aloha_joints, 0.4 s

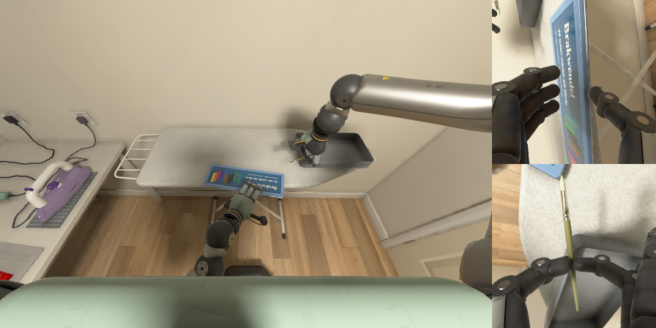R joints 104 45 -108 107 -74 -5 131, 559 -240 981, 21 -1 -98, 91 35 20, 0, tips 0 -12 129, 23 87 141, 0 6 130, -23 83 143. L joints -26 5 -38 130 17 -41 -18, 430 -30 915, 78 -42 -46, -40 22 -89, 32, tips 0 26 145, 23 -24 146, 0 -24 146, -23 -24 146. Torso joints 767. Base. Head 0 52. Camera 128 -2 1486, 61 0 -79, 0 -100 0
[-0.446, 0.087, -0.657, 2.268, 0.291, -0.715, -0.320, 0.26, 0.000, 0.026, 0.145, 0.023, -0.024, 0.146, 0.000, -0.024, 0.146, -0.023, -0.024, 0.146, 1.809, 0.793, -1.885, 1.876, -1.286, -0.080, 2.281, 0.00, 0.000, -0.012, 0.129, 0.023, 0.087, 0.141, 0.000, 0.006, 0.130, -0.023, 0.083, 0.143, 0.767, 0.000, 0.000, 0.000, 0.000, 0.907]

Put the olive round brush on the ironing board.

[-0.366, 0.018, -0.641, 2.233, 0.318, -0.825, -0.352, 0.26, 0.000, 0.026, 0.145, 0.023, -0.024, 0.146, 0.000, -0.024, 0.146, -0.023, -0.024, 0.146, 1.809, 0.793, -1.885, 1.876, -1.286, -0.080, 2.280, 0.00, 0.000, -0.008, 0.127, 0.023, 0.091, 0.138, 0.000, 0.001, 0.127, -0.023, 0.082, 0.143, 0.767, 0.000, 0.000, 0.000, -0.002, 0.907]
